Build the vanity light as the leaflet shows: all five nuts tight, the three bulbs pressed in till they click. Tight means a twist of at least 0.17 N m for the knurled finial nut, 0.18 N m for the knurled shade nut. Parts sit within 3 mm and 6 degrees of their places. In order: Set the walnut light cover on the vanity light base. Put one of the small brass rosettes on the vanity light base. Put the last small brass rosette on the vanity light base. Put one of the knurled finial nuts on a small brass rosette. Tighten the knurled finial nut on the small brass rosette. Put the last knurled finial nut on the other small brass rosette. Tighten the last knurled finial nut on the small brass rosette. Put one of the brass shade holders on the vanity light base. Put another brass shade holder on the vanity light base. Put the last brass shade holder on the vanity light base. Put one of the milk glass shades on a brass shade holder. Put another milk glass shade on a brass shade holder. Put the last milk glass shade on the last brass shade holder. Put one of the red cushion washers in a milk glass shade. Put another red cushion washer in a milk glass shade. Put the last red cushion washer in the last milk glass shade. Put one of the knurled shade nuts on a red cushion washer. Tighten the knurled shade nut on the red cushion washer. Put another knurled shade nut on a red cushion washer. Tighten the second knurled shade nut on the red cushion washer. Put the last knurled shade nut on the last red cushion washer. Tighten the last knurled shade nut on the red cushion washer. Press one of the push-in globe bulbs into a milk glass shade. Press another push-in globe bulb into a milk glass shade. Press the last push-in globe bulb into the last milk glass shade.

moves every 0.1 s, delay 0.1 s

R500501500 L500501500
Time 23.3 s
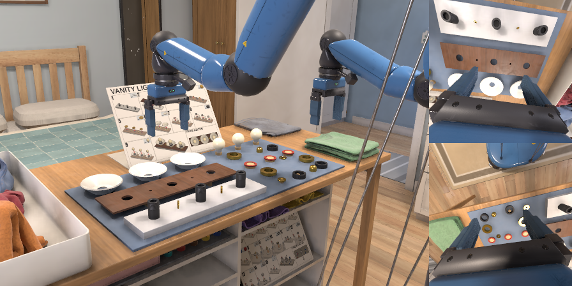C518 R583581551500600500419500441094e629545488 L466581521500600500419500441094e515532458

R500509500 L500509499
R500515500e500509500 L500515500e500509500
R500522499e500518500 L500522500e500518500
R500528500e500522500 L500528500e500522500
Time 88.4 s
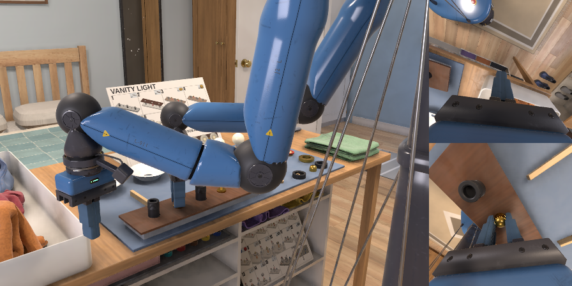C518 R475621492500600500473500596032e554557498 L441602419500600500439500421000e518566416

hold
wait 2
R500506500500476500500
R500506500500453500500
R501505500500446500500
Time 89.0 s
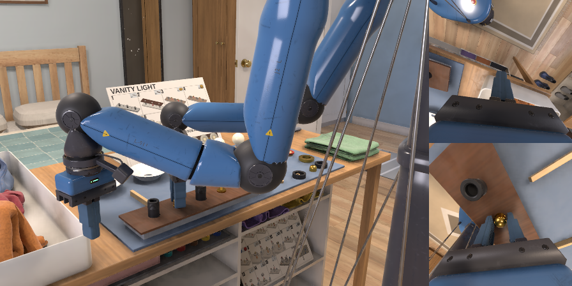C518 R475621492500600500458500591031e554557498 L441602419500600500439500421000e517566416

R501505500500445500500
R500506500500444500500
R500506500500444500500
R500506500500445500500
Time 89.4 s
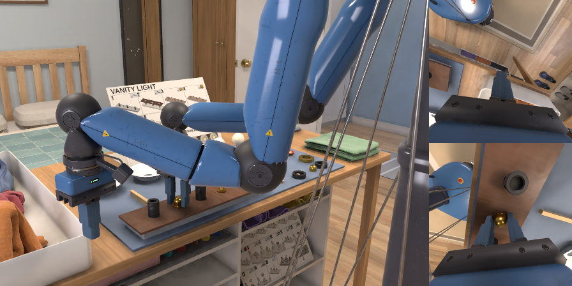C518 R475621492500600500404500529031e554557497 L441602419500600500439500421000e517566416

R500506500500445500500
R500506500500445500500
R500505500500444500500
R500505500500444500500
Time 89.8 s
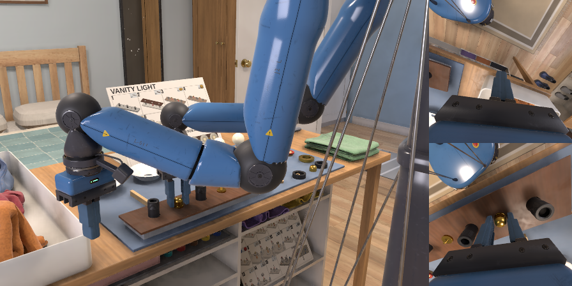C518 R475621492500600500415500447031e554557497 L441602419500600500439500421000e517566416

R501506500500445500500
R501506500500445500500
R500506500500445500500
R500506500500444500500
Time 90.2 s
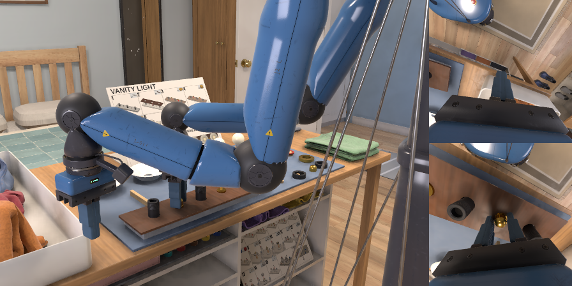C518 R475621492500600500485500401031e555557497 L441602419500600500439500421000e517566416

R500506500500444500500
R500505500500445500500
R500505500500445500500
R500506500501445500500
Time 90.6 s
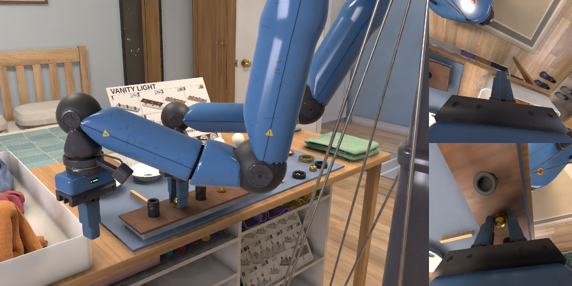C518 R475621492500600500565500424031e554557497 L441602419500600500439500421000e517566416

R500506500501445500500
R500506500500444500500
R500506500500448500469
R500506500500469500500
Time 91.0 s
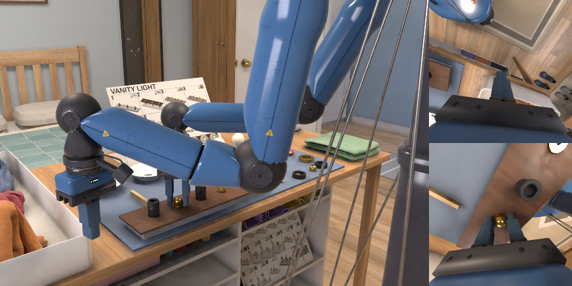C518 R475621492500600500600500500031e554557497 L441602419500600500439500421000e517566416

R500505500500490500500
hold
hold
R500506500
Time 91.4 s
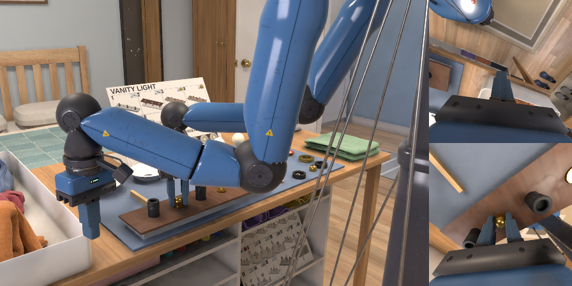C518 R475621492500600500596500528024e554557497 L441602419500600500439500421000e517566416

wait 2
R500506500500524500500
R500506500500548500500
R500506500500554500500
R500506500500555500500
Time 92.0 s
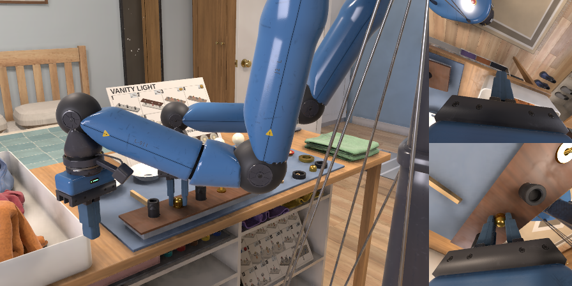C518 R475621492500600500600500491024e554557497 L441602419500600500439500421000e518566416

R500506500500556500500
R500506500500555500500
R500506500500555500500
R500506500500555500500
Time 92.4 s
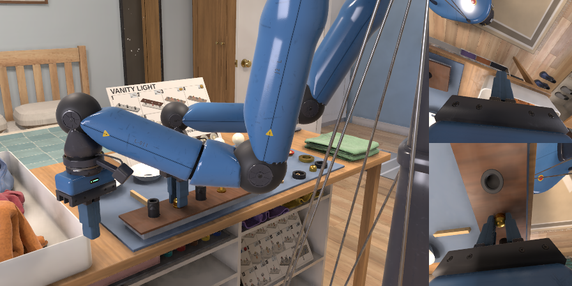C518 R475621492500600500559500419024e554557497 L441602419500600500439500421000e518566416

R500506500500555500500
R500506500500556500500
R500506500500556500500
R500506500500555500500
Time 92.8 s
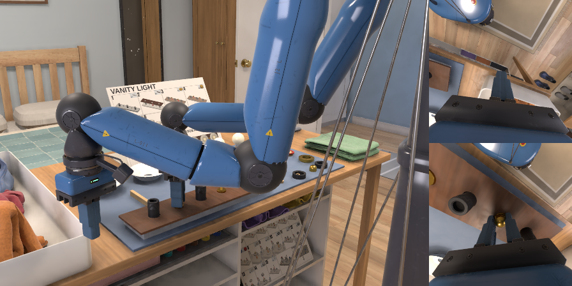C518 R475621492500600500478500402024e554557497 L441602419500600500439500421000e518566416

R500506500500556500500
R500506500500556500500
R500506500500556500500
R500506500500555500500
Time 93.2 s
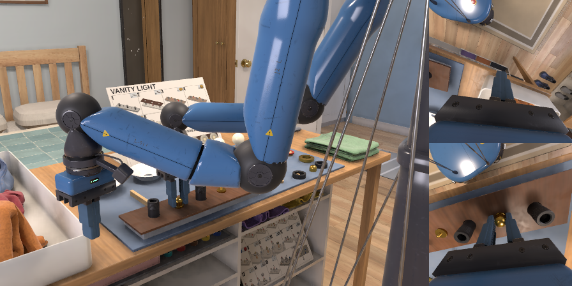C518 R475621492500600500412500452025e554557497 L441602419500600500439500421000e517566416

R500506500500550500500
R500506500500543500500
R500506500500530500500
R500505500500518500500
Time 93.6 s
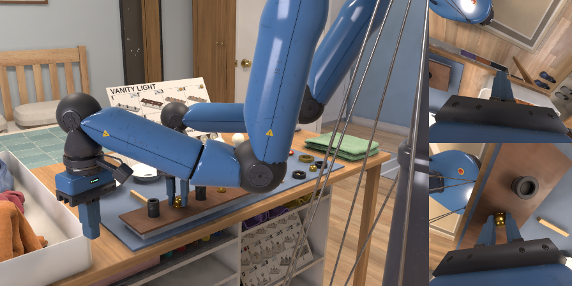C518 R475621492500600500403500526024e554557498 L441602419500600500439500421000e517566416

R500505500500509500500
R500505500500503500500
hold
hold
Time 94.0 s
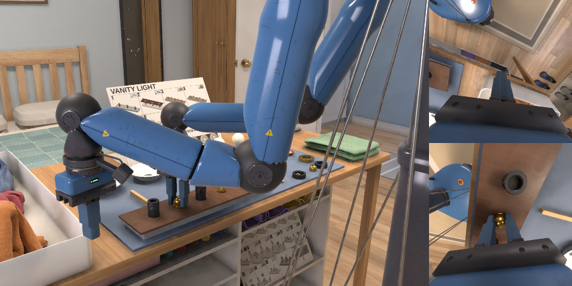C518 R475621492500600500409500541024e554557498 L441602419500600500439500421000e518566416

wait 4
R500505500500510500500
R500505500500518500500
R500505500500513500500
R500505500500505500500
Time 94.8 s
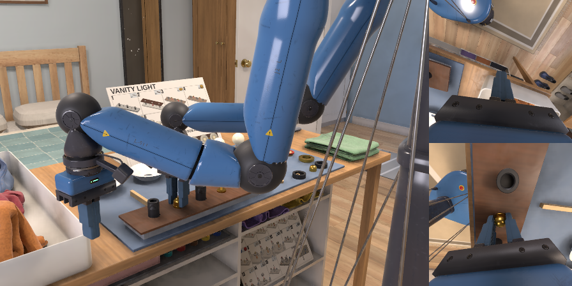C518 R475621492500600500417500555024e554557498 L441602419500600500439500421000e517566416

hold
hold
R500505500500510500500
R500505500500518500500
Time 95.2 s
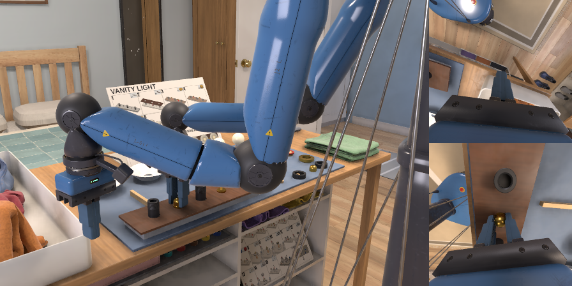C518 R475621492500600500419500559024e554557498 L441602419500600500439500421000e517566416

R500505500500512500500
R500505500500504500500
hold
hold
R500505500500501500514
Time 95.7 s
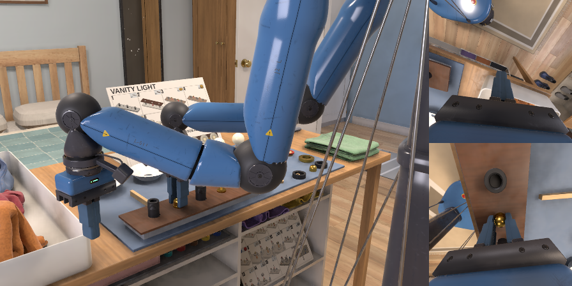C518 R475621492500600500429500570024e554557498 L441602419500600500439500421000e518566416

R500505500500501500509
hold
hold
hold
hold
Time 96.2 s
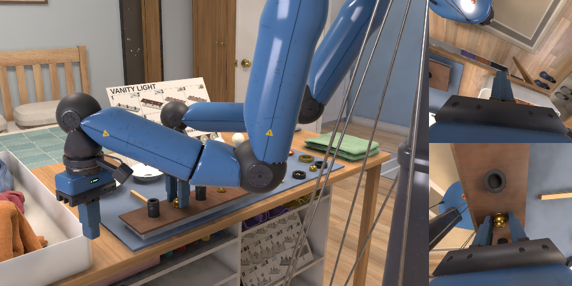C518 R475621492500600500429500570032e554557498 L441602419500600500439500421000e517566416

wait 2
R500506500
R500505500
R500499500
R501491500500500500506
R506481504500499500500
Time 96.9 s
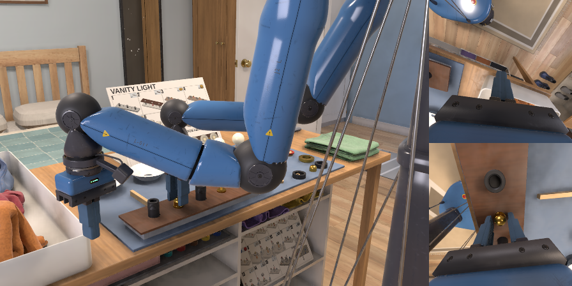C518 R475619492500600499429500571033e554557498 L441602419500600500439500421000e517566416

R512475509500497500500
R523482516500497500500
R532493523500496500500
R540502530500495499500
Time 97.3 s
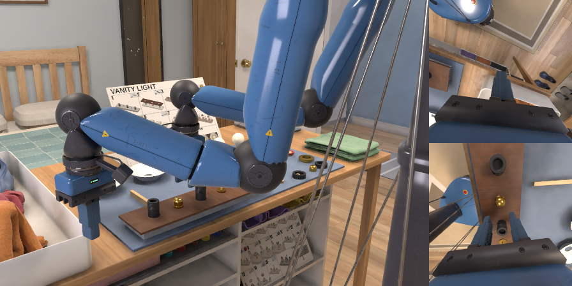C518 R482608497499600499426500568039e560560499 L441602419500600500439500421000e517566416

R545507534501495499500
R548509535501495499500
R549509535500495499500
R549509535500495500500
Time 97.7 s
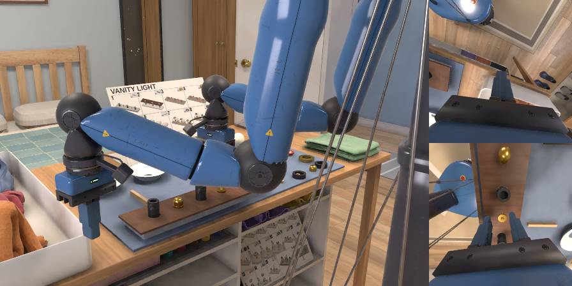C518 R502608512500600500421500562039e577565502 L441602419500600500439500421000e517566416

R549509536500495500500
R549509536501495499500
R549509536501495499500
R548509536501494499500
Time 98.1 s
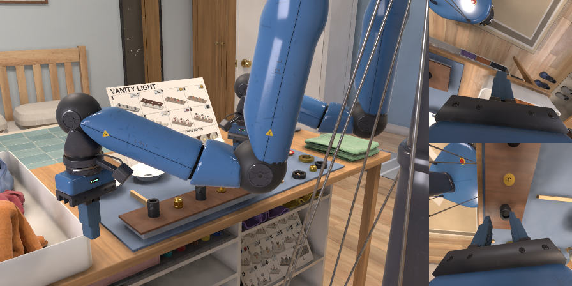C518 R523609528499600499417500555039e595567500 L441602419500600500439500421000e517566416

R548509536501494499500
R549509536500495499500
R549509536500495499500
R548509536501495499500
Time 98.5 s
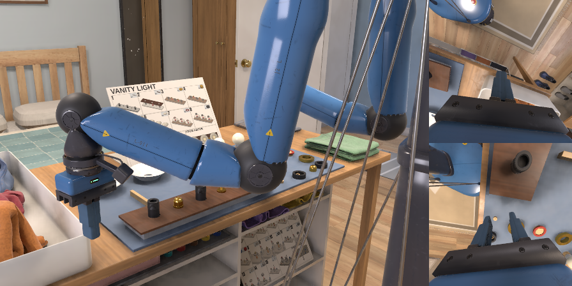C518 R545610544500600499412500548039e604566494 L441602419500600500439500421000e517566416

R548509536501495499500
R549508536501495499500
R548508535501495499500
R543509532501495499500
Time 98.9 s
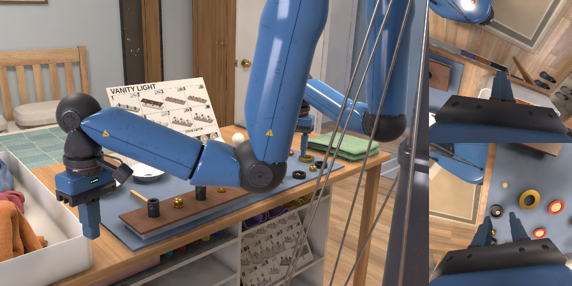C518 R566611560499600499409500541039e602566489 L441602419500600500439500421000e517566416

R538510528501495499500
R530517522501496499500
R521523516501497499500
R511523508
